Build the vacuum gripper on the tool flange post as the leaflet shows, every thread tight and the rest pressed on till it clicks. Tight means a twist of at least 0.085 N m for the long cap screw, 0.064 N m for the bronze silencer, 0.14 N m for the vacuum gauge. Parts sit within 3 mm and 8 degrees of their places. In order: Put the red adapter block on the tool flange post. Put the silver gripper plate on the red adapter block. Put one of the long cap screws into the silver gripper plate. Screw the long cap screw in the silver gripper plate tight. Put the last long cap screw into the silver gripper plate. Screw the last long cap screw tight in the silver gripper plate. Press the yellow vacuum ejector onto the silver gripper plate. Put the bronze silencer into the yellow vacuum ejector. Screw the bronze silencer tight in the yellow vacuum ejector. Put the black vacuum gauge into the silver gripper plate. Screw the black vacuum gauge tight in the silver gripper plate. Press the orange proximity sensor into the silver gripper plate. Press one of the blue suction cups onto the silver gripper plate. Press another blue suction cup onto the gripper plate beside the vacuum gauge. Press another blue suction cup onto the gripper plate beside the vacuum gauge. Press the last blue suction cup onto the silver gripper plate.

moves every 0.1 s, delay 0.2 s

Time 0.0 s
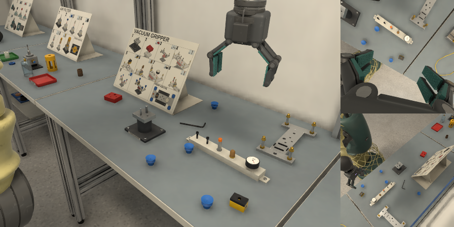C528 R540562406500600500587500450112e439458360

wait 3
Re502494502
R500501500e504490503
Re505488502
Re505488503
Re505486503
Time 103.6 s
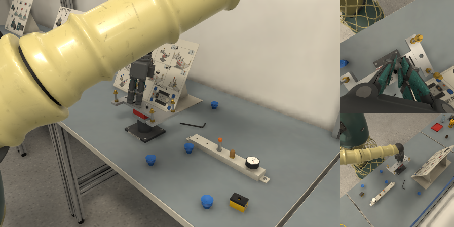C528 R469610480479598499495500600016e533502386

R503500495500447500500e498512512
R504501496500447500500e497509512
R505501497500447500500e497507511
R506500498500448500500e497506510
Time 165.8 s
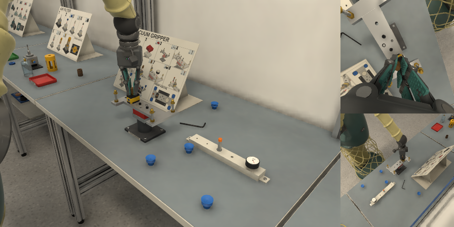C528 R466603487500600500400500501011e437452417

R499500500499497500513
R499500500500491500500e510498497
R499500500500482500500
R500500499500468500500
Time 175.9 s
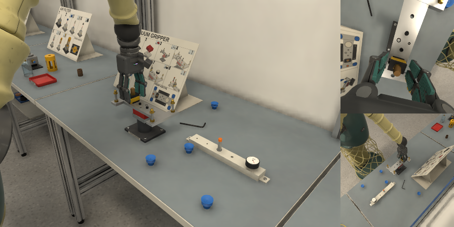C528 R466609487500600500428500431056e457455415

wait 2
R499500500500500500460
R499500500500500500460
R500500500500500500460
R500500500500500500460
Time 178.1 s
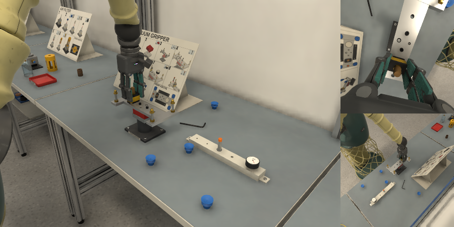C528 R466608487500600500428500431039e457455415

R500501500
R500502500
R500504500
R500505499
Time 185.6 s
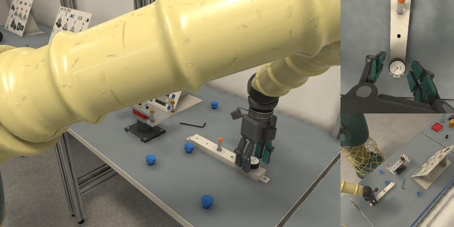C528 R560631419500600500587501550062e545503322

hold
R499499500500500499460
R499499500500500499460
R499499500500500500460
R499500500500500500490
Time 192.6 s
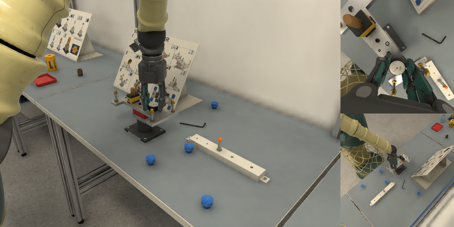C528 R486609467500600501595500470037e493457392

R500500500499555500500e462490518
R500500500500554499500
R500501499500554499500
R500501500499555499500e463497518
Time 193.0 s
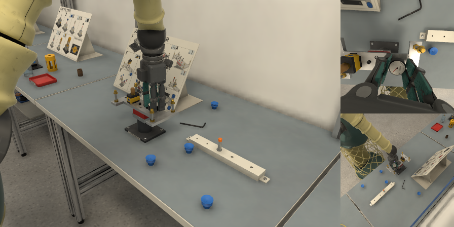C528 R486609467499600500540500408037e477452400

R500501500499555500500
R500501499500554500500
R500501500499554499500
R500501500499554499500
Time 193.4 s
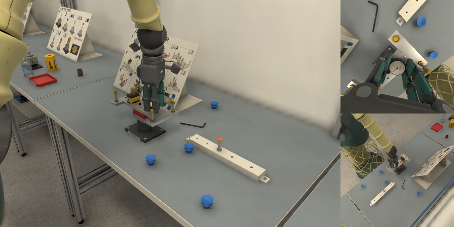C528 R486609467499600501458500409037e461450407

R500501500499553499500
R500501500499551500500e464507518
R500501500499540500500e479505511
R500501500499527500500e492503505
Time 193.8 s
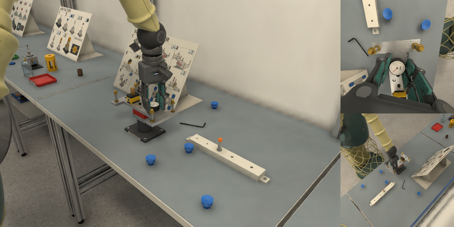C528 R486609467500600501405500470037e444451415

R500501500500514500500
R500501500500505500500
hold
hold
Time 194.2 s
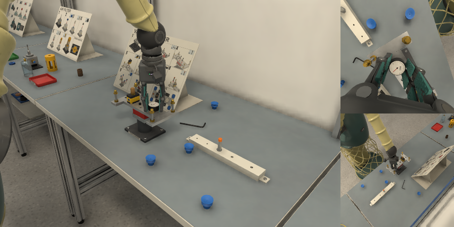C528 R486609467500600500400500505037e438452418

R500501500500498500515
R500501501500497500510
R500501501500491500500
R500500500500482500500
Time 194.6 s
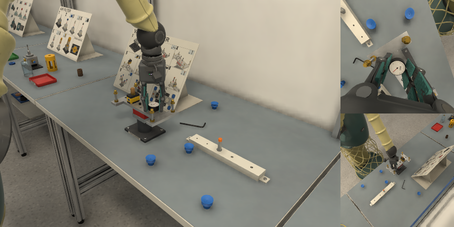C528 R486609467500600500400500505044e437452418

R500499499499468500500
R500499499499456500500e532494485
R500499500500449500500
R500500500500446500500
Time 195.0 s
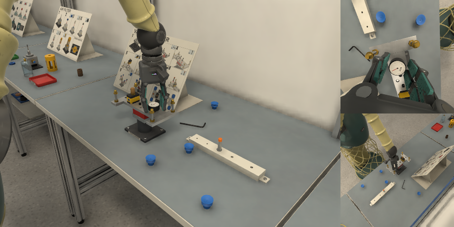C528 R486609467500600499405500468047e443452416

R499499500500446500500
R498499500500446501500
R499499500500445501500e540502481
R501500500500445500500
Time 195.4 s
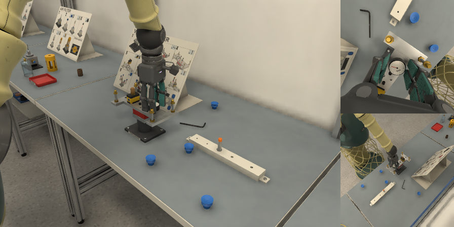C528 R486609467500600500460500409047e458450408

R500500500500446500500e539506483
R499500500500446500500
R499500500500446500500
R500500500500446500500e540514481
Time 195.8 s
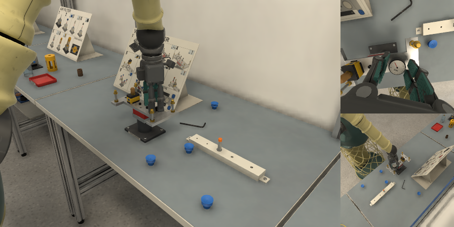C528 R486609467500600500542500409048e475451400

R500500500500446500500
R500500500500446500500
R499499500500445500500
R499500500500445500500e540523482
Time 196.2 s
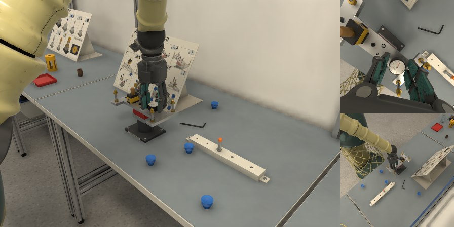C528 R486609467500600500596500471047e493457392

R500500500500446500500
R500500500500446501500
R499500500500446500500e531526486
R499500500500446500500
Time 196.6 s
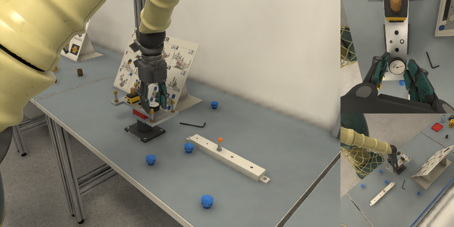C528 R486609467500600500585500553047e509466385

R500500500500446500500
R500501500500446500500e522523490
R499500500500446500500
R500500500500447500500e518521491
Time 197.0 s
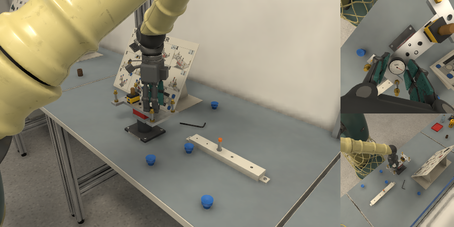C528 R486609467500600500517500599047e521477379

R500500500500448500500
R500500500500448500500e514519493
R499500500500448500500
R499500500500448500500e511517495
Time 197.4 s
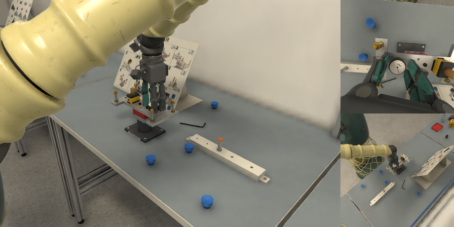C528 R486608467500600500440500580047e529486375

R499500500500449500500
R500500500500450500500e509515496
R499500500500460500500
R500500500500474500500
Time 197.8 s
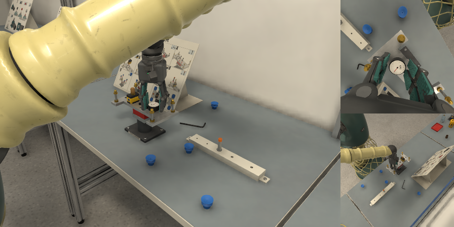C528 R486608467500600500401500512048e534493373

R499500501500486500500
R499501500500494500500
hold
R500500500
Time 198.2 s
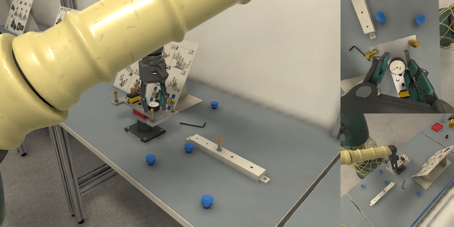C528 R486609467500600500403500477047e536497372

hold
hold
R499499500500501500487
R500499500500502500500
R500500500500508500500e501501500
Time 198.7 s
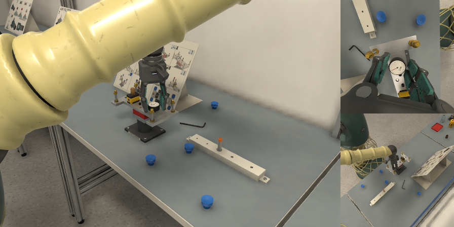C528 R486609467500600500403500476047e536497372

R500500500500517500495
R500500500500531500500
R500500500500544500500e493489503
R500500500500550500500
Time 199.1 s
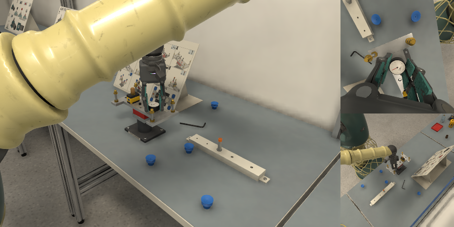C528 R486609467500600500400500496037e536496372

R500500500500552500500e490485505
R500501500500552500500
R500501500500552500500e488484506
R500501501499552500500
